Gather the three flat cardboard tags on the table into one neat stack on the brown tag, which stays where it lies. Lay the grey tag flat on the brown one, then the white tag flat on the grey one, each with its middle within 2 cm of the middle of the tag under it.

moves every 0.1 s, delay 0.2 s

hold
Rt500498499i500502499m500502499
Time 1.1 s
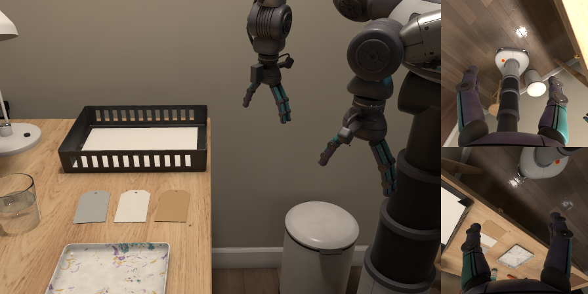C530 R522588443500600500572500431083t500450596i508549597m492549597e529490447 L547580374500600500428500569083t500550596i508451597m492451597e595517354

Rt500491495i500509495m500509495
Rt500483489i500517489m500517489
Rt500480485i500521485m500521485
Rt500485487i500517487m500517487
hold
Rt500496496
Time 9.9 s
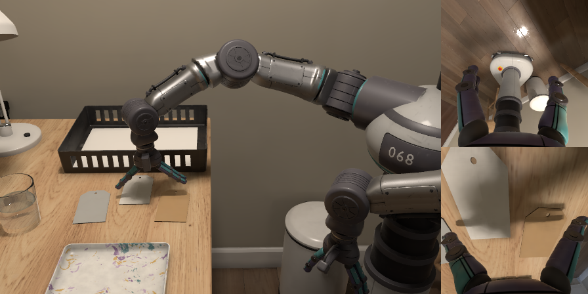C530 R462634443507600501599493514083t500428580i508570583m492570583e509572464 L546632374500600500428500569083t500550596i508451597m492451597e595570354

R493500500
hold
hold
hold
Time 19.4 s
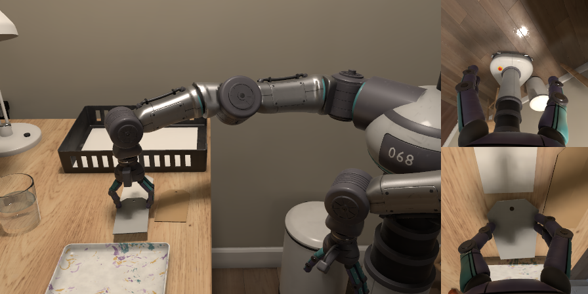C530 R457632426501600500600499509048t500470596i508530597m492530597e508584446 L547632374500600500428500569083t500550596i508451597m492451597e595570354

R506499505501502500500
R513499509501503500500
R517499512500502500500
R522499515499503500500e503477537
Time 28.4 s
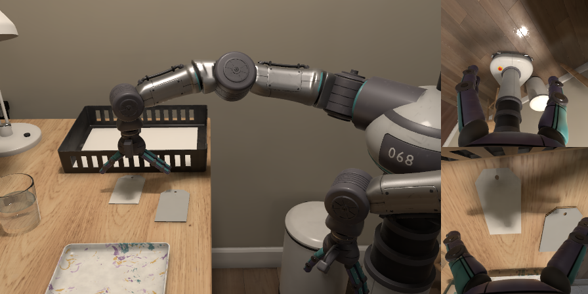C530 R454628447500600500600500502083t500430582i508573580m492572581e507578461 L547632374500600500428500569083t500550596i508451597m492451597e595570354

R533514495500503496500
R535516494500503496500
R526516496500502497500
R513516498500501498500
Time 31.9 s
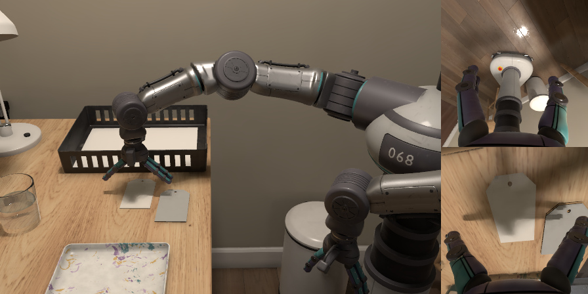C530 R456632445501600500600499497083t500433584i508568585m492566586e507577461 L547632374500600500428500569083t500550596i508451597m492451597e595570354

Ri500494503m500496501
Rm500500499
Rm500502498
R500500500t500504500i500496500m500500498
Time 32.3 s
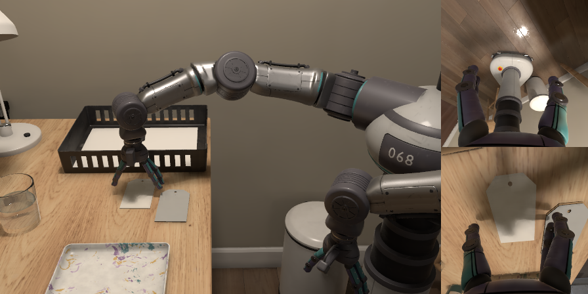C530 R456632445501600500600499497083t500449596i508550596m492547599e507577461 L547632374500600500428500569083t500550596i508451597m492451597e595570354

R500502500t500507500i500493500m500496498
R500503500500499500500t500510500i500490500m500492498
R499503500t500506501i500499501m500502499
R499503500t500509502i500493502m500496501
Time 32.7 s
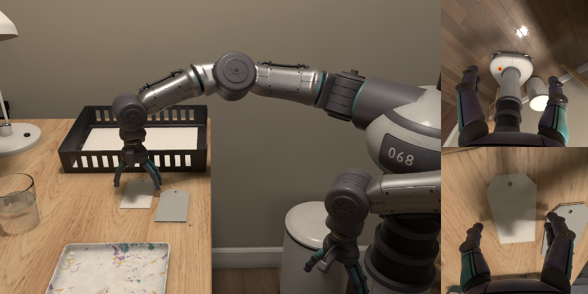C530 R456633445501600500600499498077t500455596i508544597m492543599e507578461 L547632374500600500428500569083t500550596i508451597m492451597e595570354

R500504500t500498500i500498500m500500499
R500504500500499500500t500500499i500498499m500499499
R499504500t500500498i500500498m500500498
R499505500t500502499i500501499m500500499
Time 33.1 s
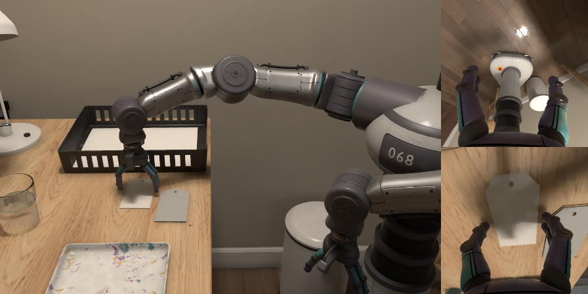C530 R455635445501600500600499498068t500460598i508539598m492540598e507579461 L547632374500600500428500569083t500550596i508451597m492451597e595570354

R500506500t500507501i500494501m500494501
R501505500t500499500i500499500m500499500
Rt500502500i500497500m500498500
R500502500t500509500i500494500m500494500
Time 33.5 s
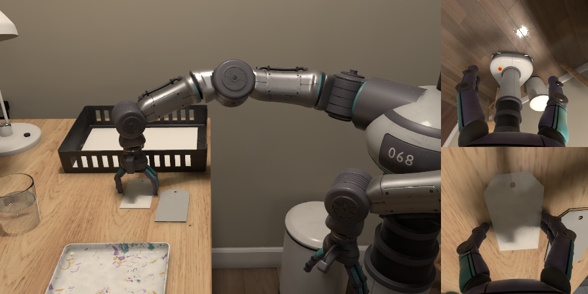C530 R455637445501600500600499499064t500463597i508537597m492538597e507581460 L547632374500600500428500569083t500550596i508451597m492451597e595570354

Rt500513500i500491500m500491500
Rt500511500i500492500m500492500
Rt500501500i500498500m500499500
Rt500505500i500496500m500496500
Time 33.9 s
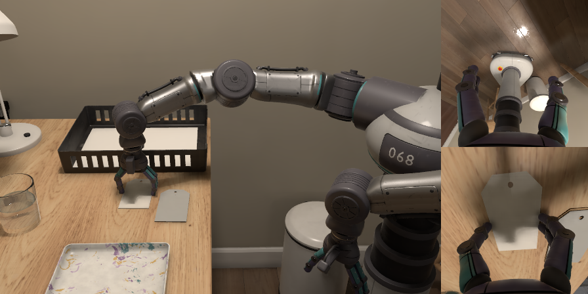C530 R455637444500600500600500499057t500466596i508534597m492534597e507581460 L547632374500600500428500569083t500550596i508451597m492451597e595570354

Rt500509500i500493500m500493500
Rt500511499i500492500m500492500
Rt500512499i500490500m500490500
Rt500512499i500490500m500490500
Rt500512498i500489499m500490499
Rt500514498i500488499m500489499
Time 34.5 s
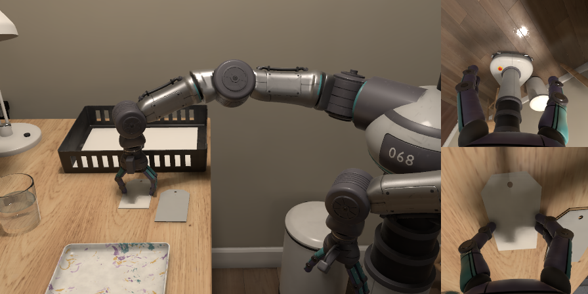C530 R455637444501600500600499499049t500471596i508530597m492531597e507581460 L547632374500600500428500569083t500550596i508451597m492451597e595570354

Rt500515497i500487499m500488499
Rt500516497i500486499m500487499
Rt500517497m500486499
Rt500519496i500485498
Ri500484498m500485498
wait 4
R500498501
R500492501
R500486500
R500485500
R500491500
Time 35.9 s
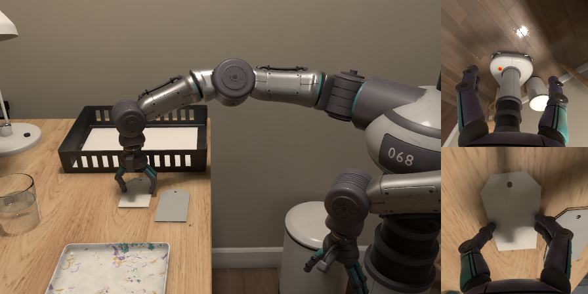C530 R455635445501600500600499499048t500471596i508530597m492530597e507580460 L546632374500600500428500569083t500550596i508451597m492451597e595570354

hold
hold
hold
R511499494
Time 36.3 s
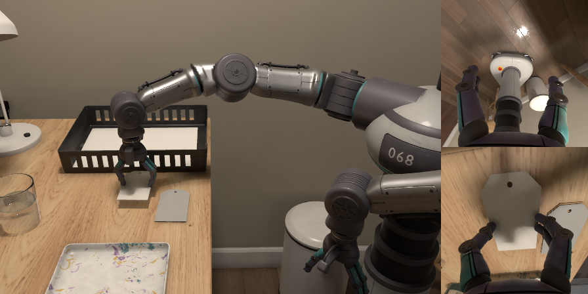C530 R455631445501600500600499499048t500471596i508530597m492530597e507578460 L547632374500600500428500569083t500550596i508451597m492451597e595570354

R523499488500501501500
R530499485
R531500484500501500500e507483515
R531500484500502499500
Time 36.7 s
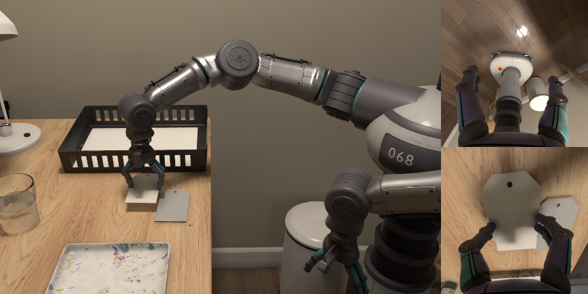C530 R462631441500600500600500498048t500471596i508530597m492530597e508573464 L547632374500600500428500569083t500550596i508451597m492451597e595570354

R529501485
R521505490500501500500
R511509495
R504510498
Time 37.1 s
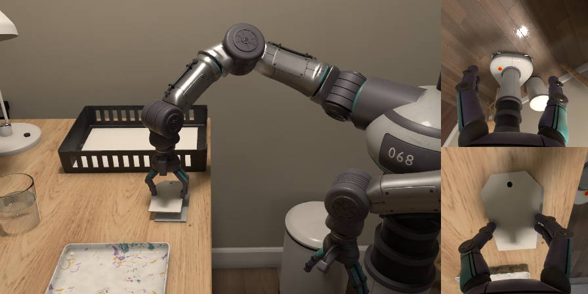C530 R474632434500600500600500496048t500471596i508530597m492530597e511566469 L547632374500600500428500569083t500550596i508451597m492451597e595570354

R501508499
hold
hold
hold
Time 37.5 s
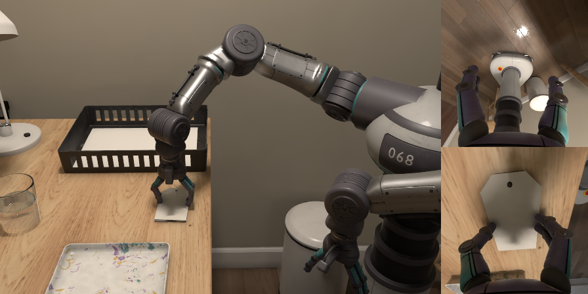C530 R476636434500600500600500496048t500471596i508530597m492530597e511566468 L547632374500600500428500569083t500550596i508451597m492451597e595570354

R500499500t500516498i500487499m500488500
R500497500t500502503i500499503m500500503
R501495500t500488503i500514502m500514502
R501493500t500481500i500518499m500518499
R501487501t500482498i500517498m500516498
R502480501t500488497
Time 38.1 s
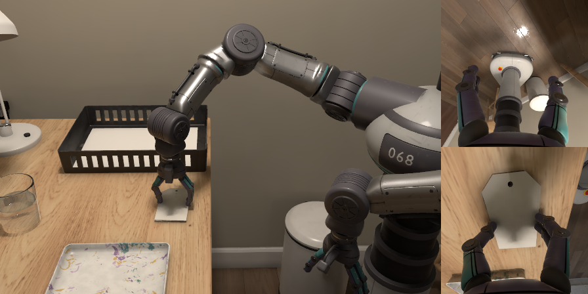C530 R476635434500600500600500496052t500470599i508533599m492533599e511566468 L547632374500600500428500569083t500550596i508451597m492451597e595570354

R507473502
R512466503
R514462504
R515462505
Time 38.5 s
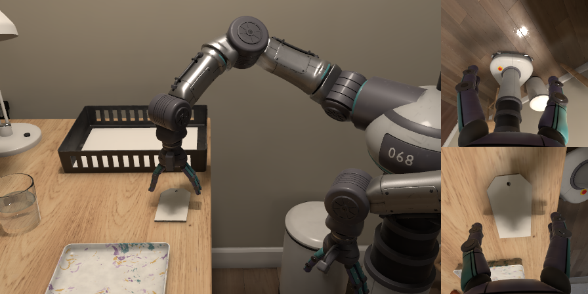C530 R478626434500600500600500496083t500451596i508550597m492549597e513562471 L547632374500600500428500569083t500550596i508451597m492451597e595570354

R512471504
R508481502
R504490501
R502496500
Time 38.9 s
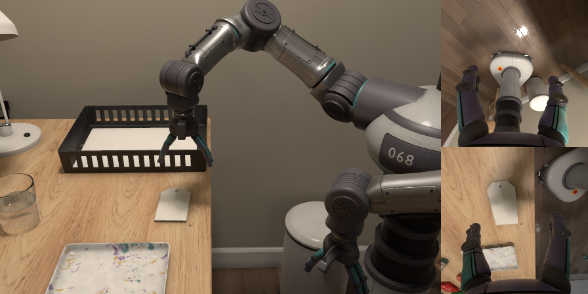C530 R483611436500600500600500496083t500450596i508550597m492549597e519555476 L547632374500600500428500569083t500550596i508451597m492451597e595570354

hold
R500499500
hold
hold
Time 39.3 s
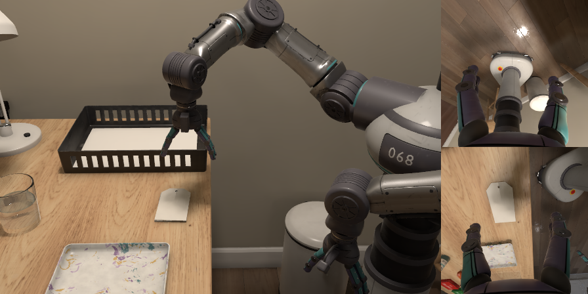C530 R485608436500600500600500496083t500450596i508550597m492549597e520553477 L547632374500600500428500569083t500550596i508451597m492451597e595570354

hold
hold
hold
hold
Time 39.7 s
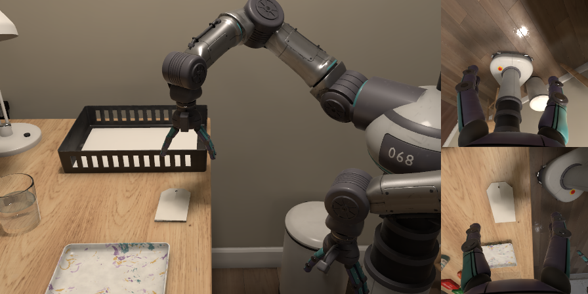C530 R485608436500600500600500496083t500450596i508550597m492549597e520553477 L547632374500600500428500569083t500550596i508451597m492451597e595570354

hold
hold
hold
hold
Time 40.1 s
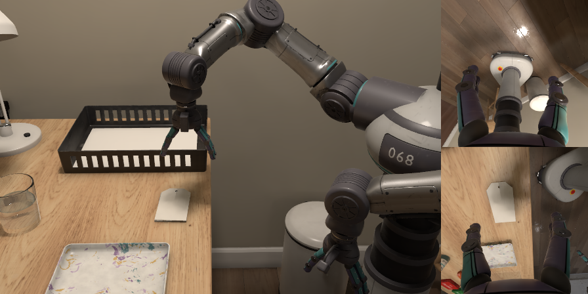C530 R485608436500600500600500496083t500450596i508550597m492549597e520553477 L547632374500600500428500569083t500550596i508451597m492451597e595570354

done
